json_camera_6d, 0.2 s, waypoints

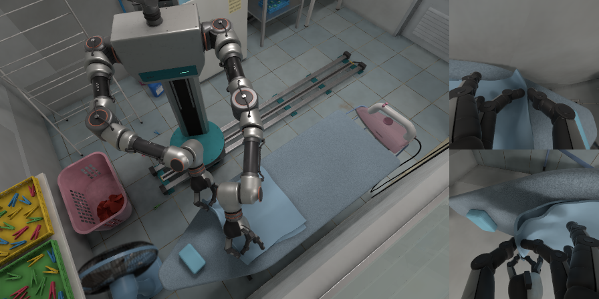R -57 216 962, 27 89 35, 75 -43 50, 0, tips 0 -16 144, 23 77 145, 0 1 139, -23 78 145. L 57 365 874, 17 94 29, -87 28 -41, 1, tips 0 12 143, 23 -78 145, 0 -6 141, -23 -77 145. Base. Camera 1913, -7 -47 -88
{"right": {"position": [-0.057, 0.216, 0.962], "rotation": [-0.602, -0.128, 0.788, 0.750, -0.428, 0.504], "gripper": 0.000, "thumb": [0.000, -0.016, 0.144], "index": [0.023, 0.077, 0.145], "middle": [0.000, 0.001, 0.139], "ring": [-0.023, 0.078, 0.145]}, "left": {"position": [0.057, 0.365, 0.874], "rotation": [0.472, 0.183, -0.862, -0.865, 0.282, -0.414], "gripper": 0.001, "thumb": [0.000, 0.012, 0.143], "index": [0.023, -0.078, 0.145], "middle": [0.000, -0.006, 0.141], "ring": [-0.023, -0.077, 0.145]}, "base": [0.000, 0.000, 0.000]}

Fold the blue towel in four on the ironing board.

{"right": {"position": [-0.046, 0.195, 0.939], "rotation": [-0.607, -0.123, 0.785, 0.749, -0.420, 0.513], "gripper": 0.000, "thumb": [0.000, 0.013, 0.128], "index": [0.023, 0.078, 0.144], "middle": [0.000, -0.027, 0.121], "ring": [-0.023, 0.078, 0.145]}, "left": {"position": [0.068, 0.343, 0.852], "rotation": [0.479, 0.186, -0.858, -0.863, 0.278, -0.421], "gripper": 0.000, "thumb": [0.000, -0.014, 0.128], "index": [0.023, -0.078, 0.145], "middle": [0.000, 0.025, 0.121], "ring": [-0.023, -0.077, 0.145]}, "base": [0.000, 0.000, 0.000]}
